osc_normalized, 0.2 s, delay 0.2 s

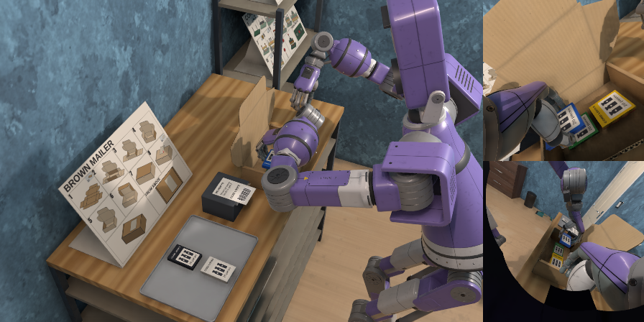R 474 -296 962, 1 6 -100, 14 99 6, 34, tips 15 22 124, 21 71 125, 4 71 125, -13 72 122. L 491 -62 913, -1 1 -100, -100 -2 1, 50, tips 14 -13 124, 21 -79 125, 4 -79 125, -12 -78 122. Base. Camera 66 1130 2067, 30 -66 -68, -91 -41 0

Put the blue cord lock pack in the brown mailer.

[0.000, 0.000, 0.000, 0.000, 0.000, 0.000, 0.29, 0.000, 0.000, 0.000, 0.000, 0.000, 0.000, 0.000, 0.000, 0.000, 0.000, 0.000, 0.000, 0.010, -0.006, -0.098, 0.004, 0.004, 0.000, 0.26, 0.000, 0.000, 0.000, 0.000, 0.000, 0.000, 0.000, 0.000, 0.000, 0.000, 0.000, 0.000, 0.000, 0.000, 0.000]
